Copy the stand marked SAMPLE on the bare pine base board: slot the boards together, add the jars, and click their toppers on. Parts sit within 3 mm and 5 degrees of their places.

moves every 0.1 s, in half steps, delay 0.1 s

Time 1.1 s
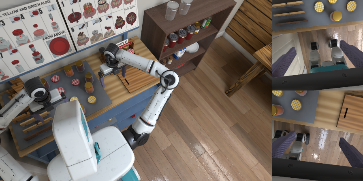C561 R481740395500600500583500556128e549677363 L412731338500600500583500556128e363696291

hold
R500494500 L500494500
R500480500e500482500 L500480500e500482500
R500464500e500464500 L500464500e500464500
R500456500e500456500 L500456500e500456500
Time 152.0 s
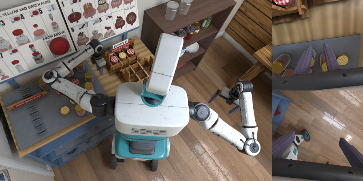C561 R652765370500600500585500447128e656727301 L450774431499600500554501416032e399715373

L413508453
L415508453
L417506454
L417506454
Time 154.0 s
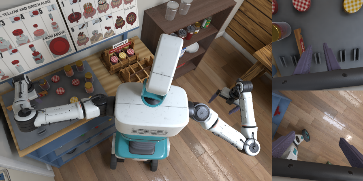C561 R652765370500600500585500447128e656728302 L355789381496600507553508416032e396697318

L428524481
L447516487
L473508493
hold
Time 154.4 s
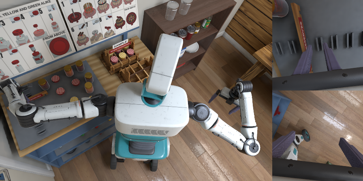C561 R652765370500600500585500447128e656728302 L341793377497600507553508416032e394700324

hold
hold
hold
L497500506
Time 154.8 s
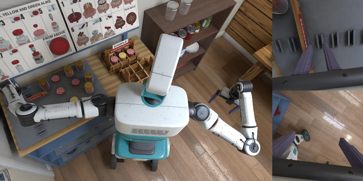C561 R652765370500600500585500447128e656728302 L340793377496600507553508416032e394700324

L497500510
L497500512
L495500509500498502500
L493500509
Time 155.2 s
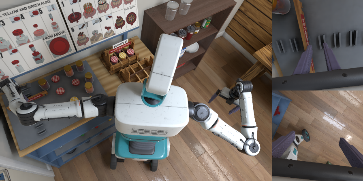C561 R652765370500600500585500447128e656728302 L339793379495600507554508416032e394701326

L495500511
L495498511
L493498511
L493500509
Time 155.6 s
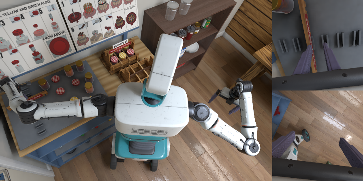C561 R652765370500600500585500447128e656728302 L338793381495600507554508416032e393702328

L495500509
L495500509
L495500509
L495500509
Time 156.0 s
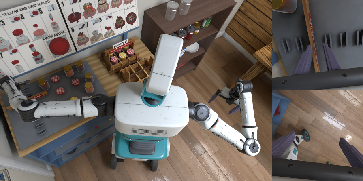C561 R652765370500600500585500447128e656728302 L337793384495600507554508416032e393703331

L495500511
L493500511
L493498509
L497502506
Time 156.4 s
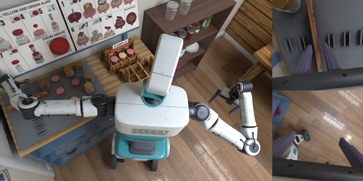C561 R652765370500600500585500447128e656728302 L335793386495600507554508416032e392704333

L498506504
L498510502
L498512500
L498512500
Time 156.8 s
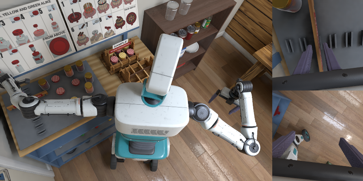C561 R652765370500600500585500447128e656728302 L335795386495600507554508416032e392704335

L498510502
L500512502
L500512500
L500512500
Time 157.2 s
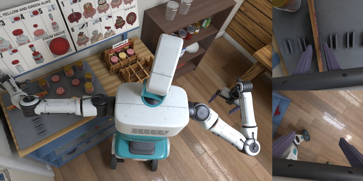C561 R652765370500600500585500447128e656728302 L335797387495600507554508416032e392705336

L500512500
L500512500
L500510500
L500510502
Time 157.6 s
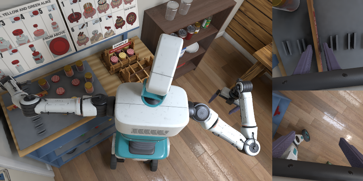C561 R652765370500600500585500447128e656728302 L335800387495600507554508416032e392706337

L498510502
L498508500
L500504500
hold
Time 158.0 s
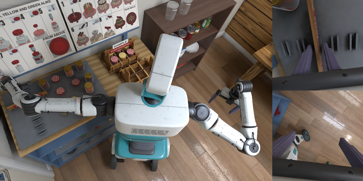C561 R652765370500600500585500447128e656728302 L335802387495600507554508416032e392706338

hold
L500500500500500500468
hold
hold
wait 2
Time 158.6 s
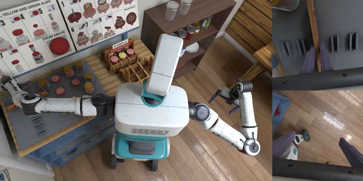C561 R652765370500600500585500447128e656728302 L335802387495600506554508416008e392706338

hold
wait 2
L500492500
L502484500
L502478498
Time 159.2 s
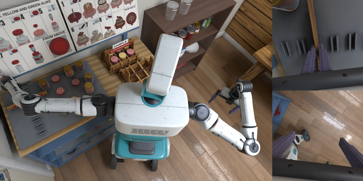C561 R652765370500600500585500447128e656728302 L335800387495600506554508416008e392706337

L502480496
L512482483
L524480469
L541464459
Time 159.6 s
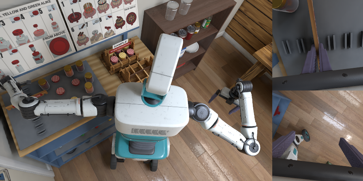C561 R652765370500600500585500447128e656728302 L338796383494600507554509416008e393702330

L555448458e522468416
L566438474
L573438495
L581448512
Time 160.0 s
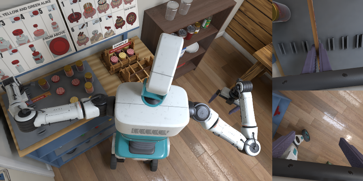C561 R652765370500600500585500447128e656727301 L351783377494600507554509416008e398695314

L588458525497500496500
L588468535
L590474541497500496500
L589478543497500496500
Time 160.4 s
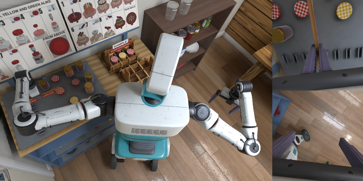C561 R652765370500600500585500447128e656727301 L370775384495600505554507416008e399691312

L589480543497500496500
L589484543497500496500
L589486543
L589488545498502498500e485520540
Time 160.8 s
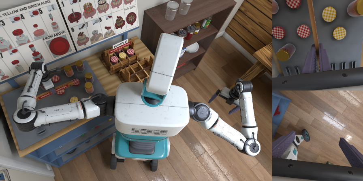C561 R652765370500600500585500447128e656727301 L390771393497600503554504416008e397692318

L589488547497502496500
L589486547497500496500
L587484545
L588482541498500498500
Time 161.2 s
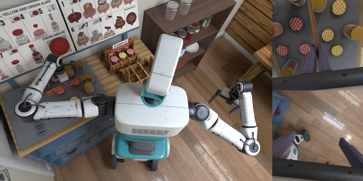C561 R652764370500600500585500447128e656728302 L409768403498600500554501416008e393697330

L588480539
L590478539
L594478540
L594478538
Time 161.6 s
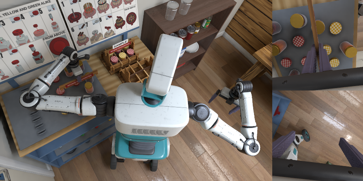C561 R652765370500600500585500447128e656728302 L429764412499600500554500416008e392706348

L592480536e516538601
L590482537
L590484539
L592486538e542516602
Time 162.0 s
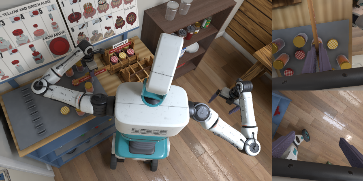C561 R652765370500600500585500447128e656727301 L450759420499600500554500416008e398715371

L592488536e545490592
L594490536e548474584
L594494538e551464577
L594496538e557466574
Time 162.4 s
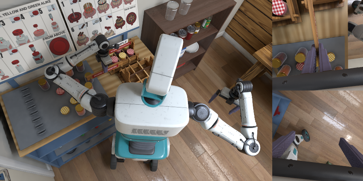C561 R652764370500600500585500447128e656728302 L470757428499600499554500416008e409710391

L592496536e564470566
L592496536e569472563
L592496536
L593496534
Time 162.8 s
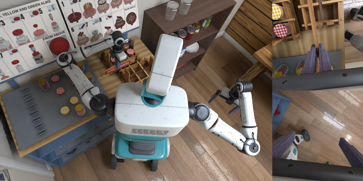C561 R652765370500600500585500447128e656728302 L491757436499600499554500416008e425705405

L592498536
L592500538
L592500540
L592502541e591488531
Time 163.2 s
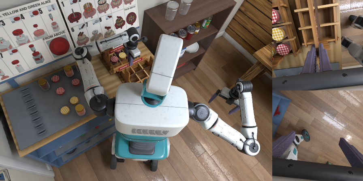C561 R652765370500600500585500447128e656728302 L511756443499600499554500416008e444704415

L588508539
L559520527
L528534516
L507524507
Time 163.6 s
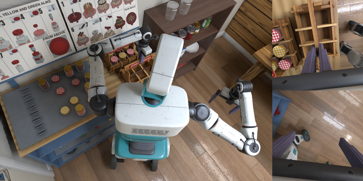C561 R652765370500600500585500447128e656728302 L525761449499600499554500416008e458704418

hold
L500500500
hold
hold
L500502500
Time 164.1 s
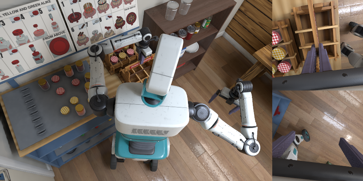C561 R652765370500600500585500447128e656728302 L525762450499600500554500416008e457705418

L500504500
L498508500
L498508498
L500508498
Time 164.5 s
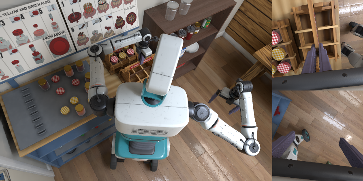C561 R652765370500600500585500447128e656728302 L525763450499600500554500416008e457706418

L500508500
L500508500
L500508502
L500508500
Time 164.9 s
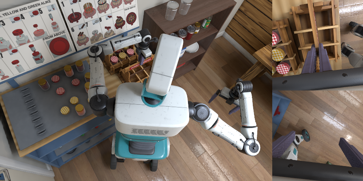C561 R652765370500600500585500447128e656728302 L525765450499600500554500416008e457707418

L500508500
L500508500
L500508500
L500508500
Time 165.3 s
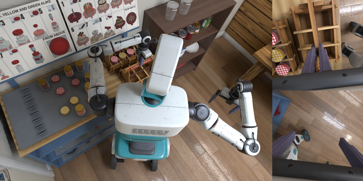C561 R652765370500600500585500447128e656728302 L525767450499600500554500416008e457708418

L500508500
L500508500
L500508500
L500508500
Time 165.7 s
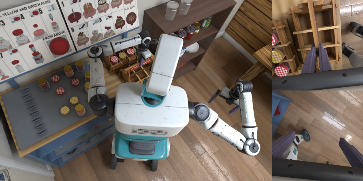C561 R652765370500600500585500447128e656728302 L525769450499600500554500416008e457709418

L500508500
L500508500
L500510500
L500510500
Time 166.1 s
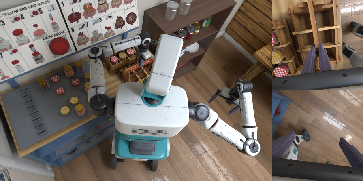C561 R652765370500600500585500447128e656728302 L525771450499600500554500416008e457710418

L500508500
L500510500
L500500500
hold
hold
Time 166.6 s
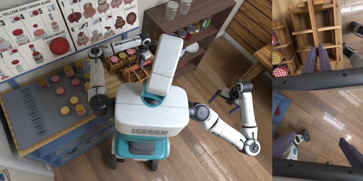C561 R652765370500600500585500447128e656728302 L525771450499600500554500416008e457710418

hold
hold
hold
L500500500500500500524
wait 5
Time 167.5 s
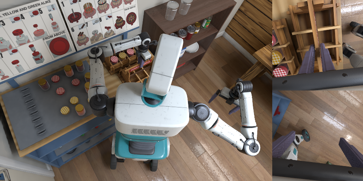C561 R652765370500600500585500447128e656728302 L525771450499600500554500416032e457710418

hold
L500474500
L500440502
L500444502
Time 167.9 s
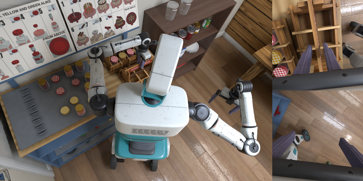C561 R652765370500600500585500447128e656728302 L525767450499600500554500416032e457707418

L500476500
hold
hold
L484496498500494502505
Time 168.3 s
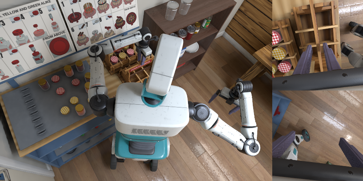C561 R652765370500600500585500447128e656728302 L525762450499600500554500416032e458706418

L464490496500484502516
L442486493498474502500
L431486491496468503513
L427490489496466503500e444492483
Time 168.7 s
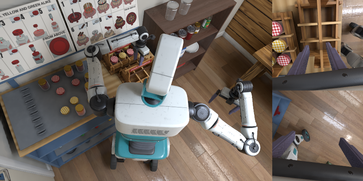C561 R652765370500600500585500447128e656728302 L515759449498600499565500424053e449705416

L427496487496466503504
L429502485496466501500
L430508483496466501504
L430512483494466501500
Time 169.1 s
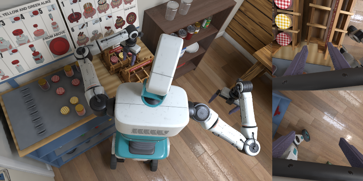C561 R652765370500600500585500447128e656728301 L499759446497600495583500444061e435706411

L430512481494466503504
L430514479494466503500
L432514478496466501504
L430516475496466501500
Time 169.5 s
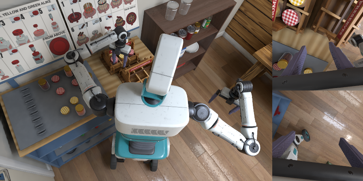C561 R652765370500600500585500447128e656728301 L484762442498600491595499468069e423708404

L429516473496466503503e445502455
L433518470494466503500
L437516468494466501500
L438518466494466501500
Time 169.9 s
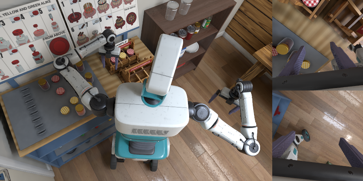C561 R652765370500600500585500447128e656728302 L469766436499599487600500493072e412709394

L436520466496466500500
L436522464496466500500
L436524462494466499505
L436528462494466499500
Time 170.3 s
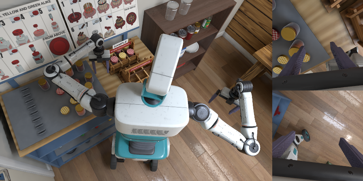C561 R652765370500600500585500447128e656728302 L453771427504599484597500523072e402711380

L434528462496464500500
L437530458496464500497
L439532458496468500500
L450526466496474500500
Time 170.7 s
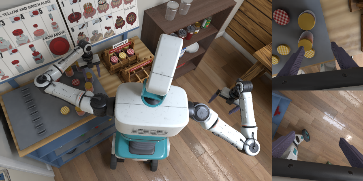C561 R652765370500600500585500447128e656728302 L440777419509598483589500545077e395711364

L465518476496480500500
L481510488498490500500
hold
hold
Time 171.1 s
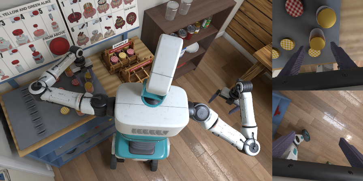C561 R652765370500600500585500447128e656728302 L434780415512598482583500556074e394710359

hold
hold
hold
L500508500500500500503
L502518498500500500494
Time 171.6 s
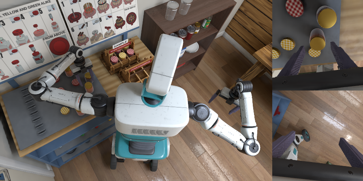C561 R652765370500600500585500447128e656728302 L434780415511598482583500556074e394711359

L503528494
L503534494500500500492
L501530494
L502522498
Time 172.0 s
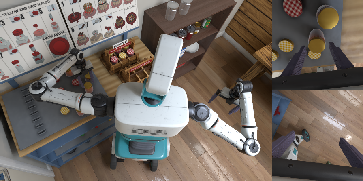C561 R652765370500600500585500447128e656728302 L434786414511598482583501556066e394711359

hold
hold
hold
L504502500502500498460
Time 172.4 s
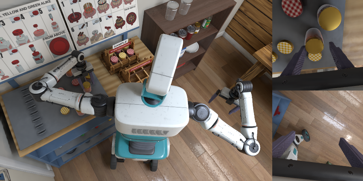C561 R652765370500600500585500447128e656728302 L434788414511598482583501556066e394712359

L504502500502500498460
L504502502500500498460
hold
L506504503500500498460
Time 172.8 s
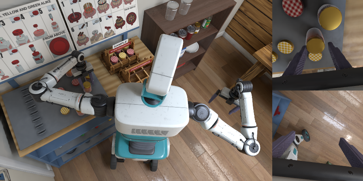C561 R652765370500600500585500447128e656728302 L434788413510598482583501556051e394712359

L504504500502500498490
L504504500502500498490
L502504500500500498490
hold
